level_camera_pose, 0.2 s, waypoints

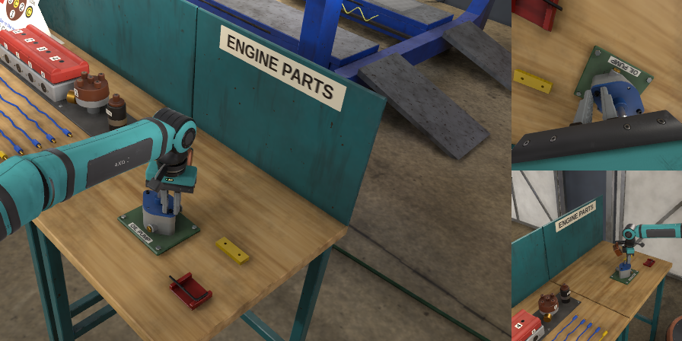R -111 838 936, 0 100 0, -100 0 8, 16. Camera 930, 7 60 80, 99 -11 0
R472709484500600500400500508016

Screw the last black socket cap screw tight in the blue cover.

hold
